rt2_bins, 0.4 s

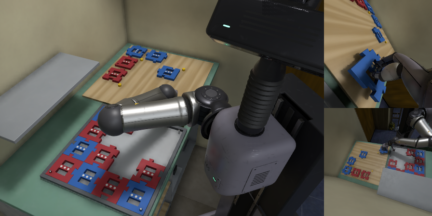R 73 -470 876, -12 -7 -99, -50 -86 12, 11, tips 13 31 105, 18 56 106, 4 55 107, -8 34 54. Base. Camera 372 321 1655, -23 -69 -69, -95 31 0

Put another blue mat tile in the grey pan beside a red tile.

0 162 118 134 129 128 183 255 128 128 128 128 128 128 128 128 128 128 128 128 128 128 128
